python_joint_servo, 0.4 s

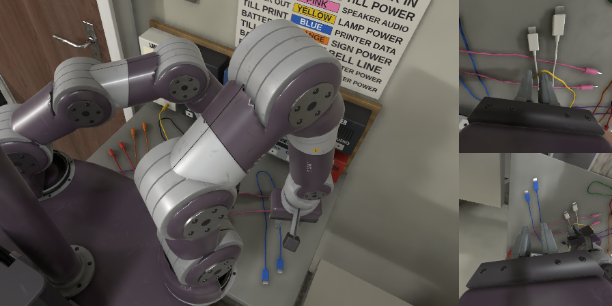R joints 31 -7 38 131 28 14 -83, 269 -283 209, 13 6 -99, -42 91 0, 24. L joints -46 56 14 97 -19 12 92, 345 -80 34, 6 4 -100, -47 88 1, 17. Torso joints 780. Base. Camera -130 -312 896, 57 26 -78, 48 -87 6
right.servo_j([0.537, -0.114, 0.660, 2.292, 0.496, 0.250, -1.454])
right.gripper.move(0.024)
left.servo_j([-0.796, 0.982, 0.240, 1.696, -0.326, 0.218, 1.604])
left.gripper.move(0.017)
torso.move(0.780)
base.move(0.000, 0.000, 0.000)

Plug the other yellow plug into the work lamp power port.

right.servo_j([0.535, -0.113, 0.659, 2.293, 0.496, 0.250, -1.452])
left.servo_j([-0.763, 0.893, 0.232, 1.738, -0.365, 0.265, 1.604])
